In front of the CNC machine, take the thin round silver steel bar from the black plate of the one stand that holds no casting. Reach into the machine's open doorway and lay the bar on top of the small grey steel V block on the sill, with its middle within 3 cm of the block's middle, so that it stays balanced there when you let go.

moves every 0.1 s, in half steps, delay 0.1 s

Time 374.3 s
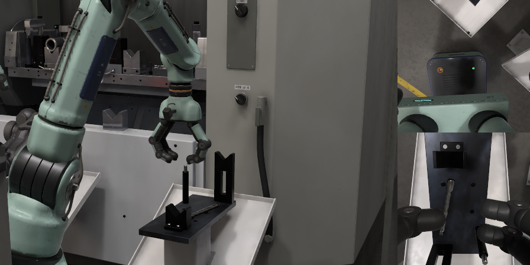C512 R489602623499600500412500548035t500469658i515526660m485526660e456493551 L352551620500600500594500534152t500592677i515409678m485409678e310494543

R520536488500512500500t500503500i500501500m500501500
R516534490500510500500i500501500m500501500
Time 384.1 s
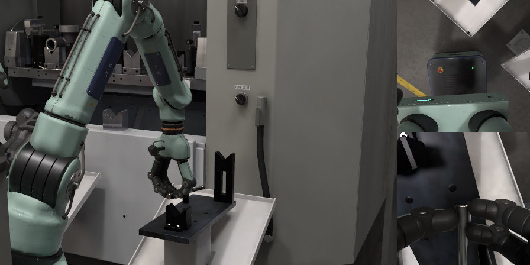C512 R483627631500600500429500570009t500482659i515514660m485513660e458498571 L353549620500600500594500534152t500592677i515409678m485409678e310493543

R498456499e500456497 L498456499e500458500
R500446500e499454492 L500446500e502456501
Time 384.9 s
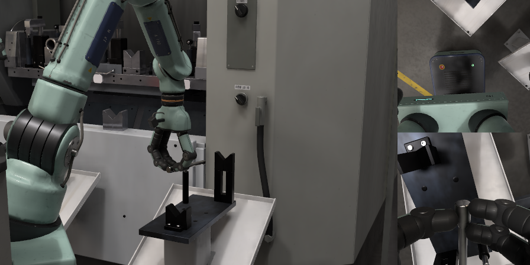C512 R483608631500600500429500571009t500482659i515514660m485513660e458480570 L352530620500600500594500534152t500592677i515409678m485409678e310476543

R500458500e501458498 L500458500e500458500
R500456500e500456497 L500456500e500458500
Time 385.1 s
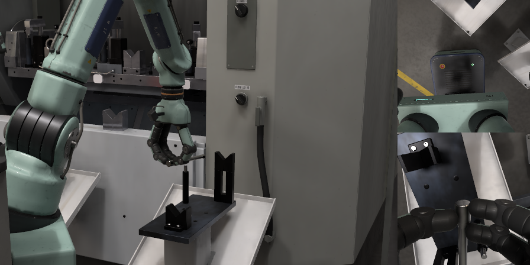C512 R483604631500600500429500570009t500482659i515514660m485513660e458476570 L352526620500600500594500534152t500592677i515409678m485409678e310472543

R498456499e498456499 L500458500e500458500
R498458499e500458500 L500460500e500458500
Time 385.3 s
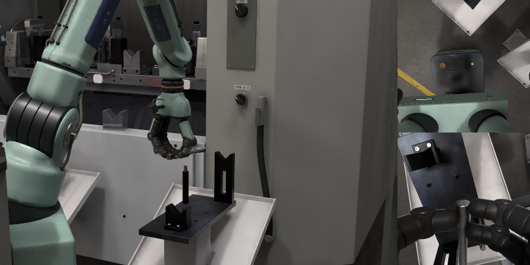C512 R483599631500600500429500571009t500482659i515514660m485513660e458471570 L352521620500600500594500534152t500592677i515409678m485409678e310467543

R500458500e500458500 L500460500e500458500
R500460500e500458500 L500458500e500458500
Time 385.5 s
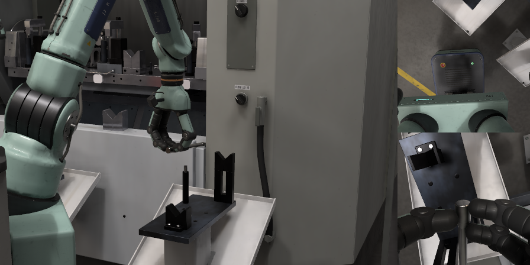C512 R483595631500600500429500571009t500482659i515514660m485513660e458467570 L352517620500600500594500534152t500592677i515409678m485409678e310463543

R499458502e500458500 L498458499e500458500
R500458500e500458500 L498460499e498458499
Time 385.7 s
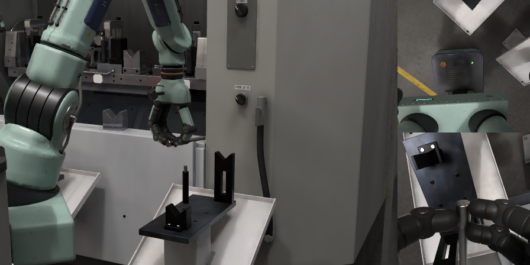C512 R483590631500600500429500571009t500482659i515514660m485513660e458462570 L352512620500600500594500534152t500592677i515409678m485409678e310458543

R500462500i500489494m500489494e500458503 L500464500e498458499
R500474500e501466508 L500474500e498462499
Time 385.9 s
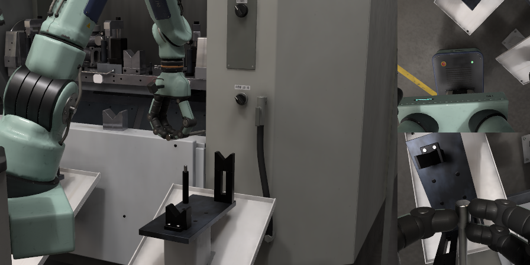C512 R483586631500600500429500571009t500482659i515514660m485513660e458458570 L352508620500600500594500534152t500592677i515409678m485409678e310454543

Re501482506 Le498478499
hold
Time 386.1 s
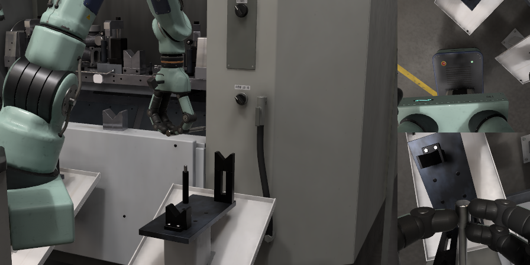C512 R483584631500600500429500571008t500482659i515514660m485513660e458454571 L352506620500600500594500534152t500592677i515409678m485409678e310450543

hold
hold
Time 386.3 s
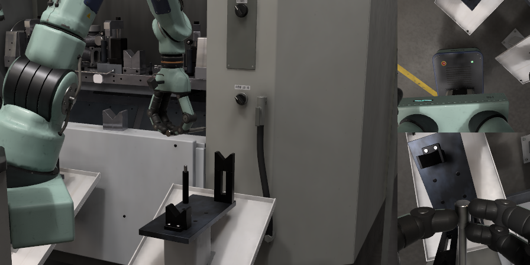C512 R483584631500600500429500571008t500482659i515514660m485513660e458453571 L352506620500600500594500534152t500592677i515409678m485409678e310449543

hold
hold
R499498502
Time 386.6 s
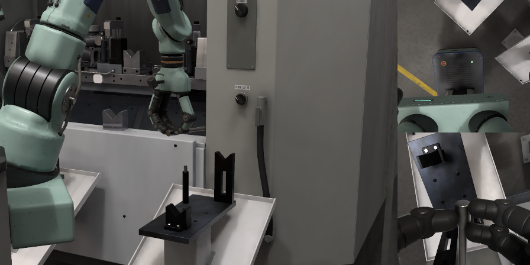C512 R483584631500600500429500571008t500482659i515514660m485513660e458453571 L352506620500600500594500534152t500592677i515409678m485409678e310449543

R496498505502500501500
R491498511
R489498517503498502500
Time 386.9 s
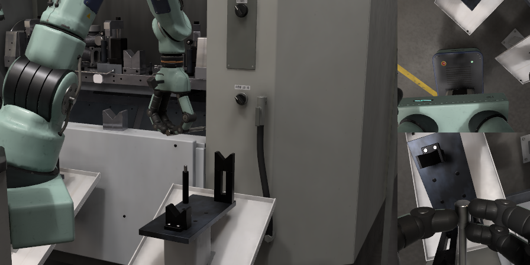C512 R482584631500600500429499571008t500482659i515514660m485513660e458453571 L352506620500600500594500534152t500592677i515409678m485409678e310449543

R487498523503496502500
R485498529505496504500
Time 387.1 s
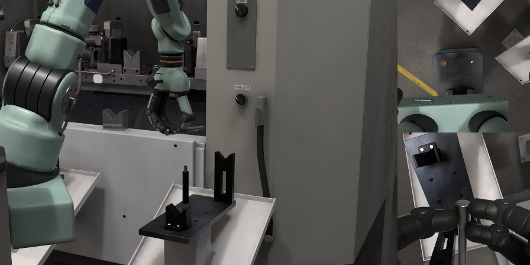C512 R481584633499600501429498570008t500482659i515514660m485513660e458454572 L352506620500600500594500534152t500592677i515409678m485409678e310449543

R481498533505496504500
R481498536508496503500
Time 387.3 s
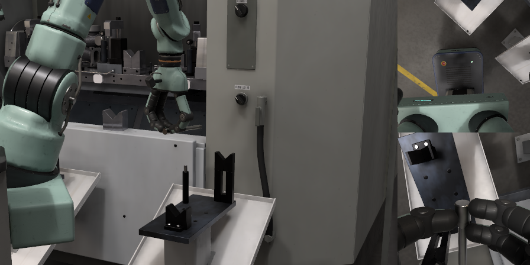C512 R480584636497600502428497569008t500482659i515514660m485513660e458454573 L352506620500600500594500534152t500592677i515409678m485409678e310449543

R478498541508494506500
R474498546508494506500
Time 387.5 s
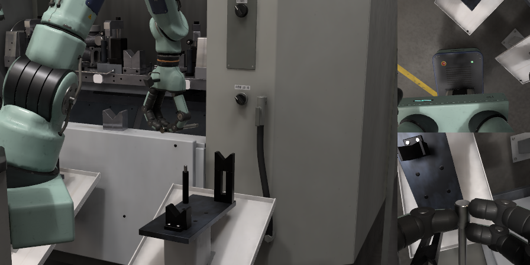C512 R478584640496600504427494568008t500482659i515514660m485513660e458455575 L352506620500600500594500534152t500592677i515409678m485409678e310449543

R469500552508494506500
R468500556508494506500
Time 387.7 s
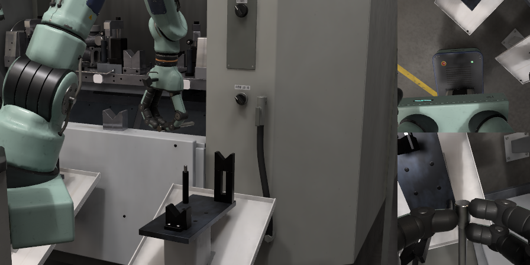C512 R475584645494600507425491566008t500482659i515514660m485513660e458456577 L352506620500600500594500534152t500592677i515409678m485409678e310449543

R467500561509492507500
R469502562509492507500
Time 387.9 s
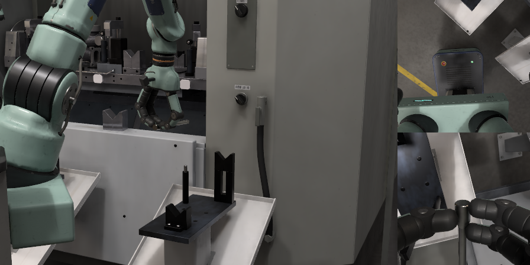C512 R472584651491599509424487564008t500482659i515514660m485513660e458457580 L352506620500600500594500534152t500592677i515409678m485409678e310449543

R467502563509492507500
R466500565511492509500
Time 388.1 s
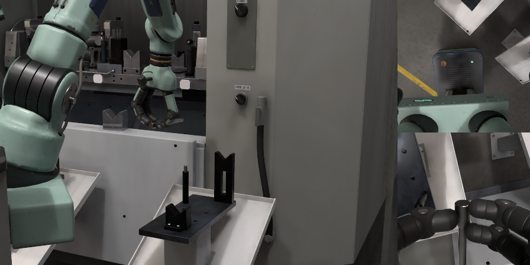C512 R468584658488599512423483561008t500482659i515514660m485513660e458459584 L352506620500600500594500534152t500592677i515409678m485409678e310449543

R464498568511492509500
R464498568511492509500
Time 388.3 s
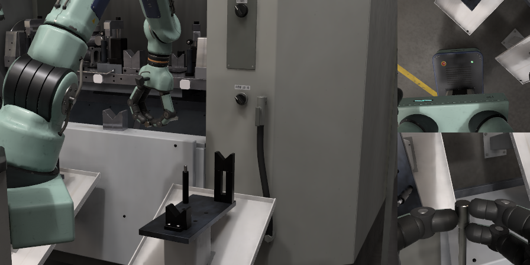C512 R465584665485598515421479558008t500482659i515514660m485513660e458461588 L352506620500600500594500534152t500592677i515409678m485409678e310449543

R462498570511492509500
R462500570511492509500
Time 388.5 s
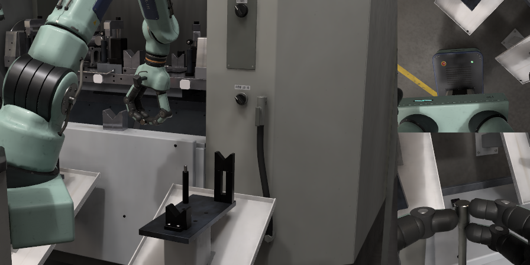C512 R461584672481597517420475555008t500482659i515514660m485513660e458463591 L352506620500600500594500534152t500592677i515409678m485409678e310449543

R458500572512492507500
R457500573514492508500
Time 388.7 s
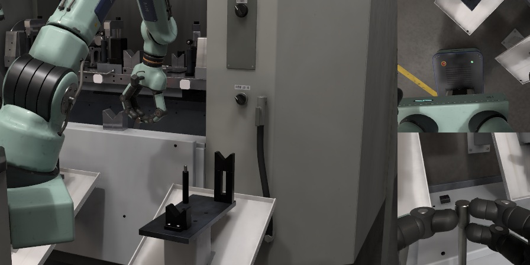C512 R457584680478595520420471552008t500482659i515514660m485513660e458466595 L352506620500600500594500534152t500592677i515409678m485409678e310449543

R459498574513492510500
R460496573511492509500
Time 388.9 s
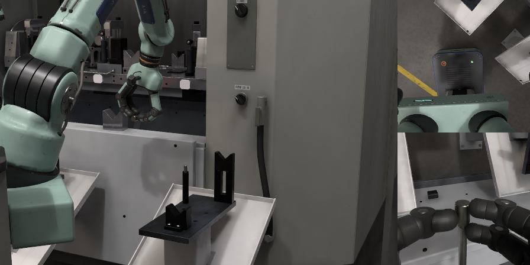C512 R452584688475594523419466548008t500482659i515514660m485513660e458468599 L352506620500600500594500534152t500592677i515409678m485409678e310449543

R461496574511492509500
R461496571511492509500
